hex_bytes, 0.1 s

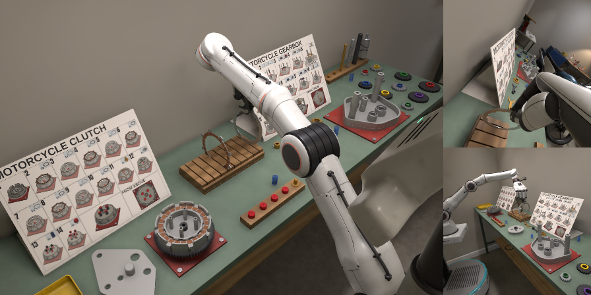R 86 700 1082, 4 100 4, 84 -5 54, 0, tips 21 58 176, 24 73 178, 9 62 99, -14 57 88, -30 57 80. Base. Camera 1727, -1 63 78, 100 1 0

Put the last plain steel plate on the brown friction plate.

7397EE7238897EC827FFF80D8048038008008008008027E480080E7F18028057F3800800800
